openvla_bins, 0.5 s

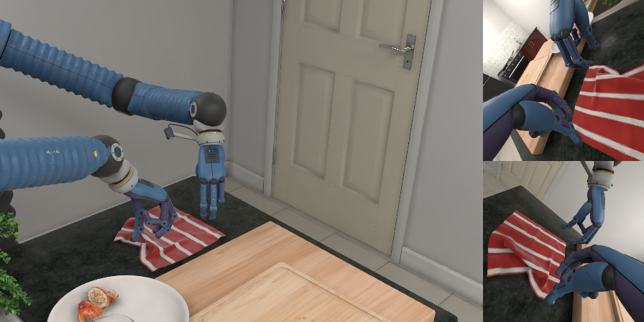R -213 160 1450, -6 90 42, 87 -16 46, 38, tips 15 15 144, 24 68 142, 6 67 142, -9 32 70. L -84 112 1564, -3 88 47, -16 -47 87, 38, tips 15 -15 144, 24 -68 143, 6 -68 142, -9 -32 71. Camera 1777, 3 -90 -44

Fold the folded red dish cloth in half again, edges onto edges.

118 109 131 132 25 78 83 128 128 128 128 128 128 128 128 128 128 128 128 118 110 131 130 94 111 84 128 128 128 128 128 128 128 128 128 128 128 128
